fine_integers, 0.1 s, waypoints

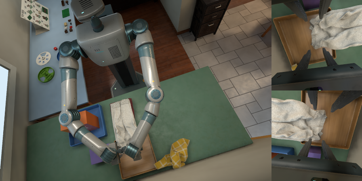R 731 -135 94, -7 0 -100, 100 -1 -7, 46. L 739 5 96, -7 0 -100, -100 1 7, 53. Base. Camera 801 161 1244, -40 -6 -91, 23 96 -16
73127,-13539,9364,-21913,-21784,688,4593,73916,521,9638,21808,-21961,-783,5304,0,0,0

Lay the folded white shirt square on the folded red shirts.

73173,-13345,8364,-21907,-21787,699,4593,73916,521,8638,21802,-21961,-728,6112,-45,1,-1
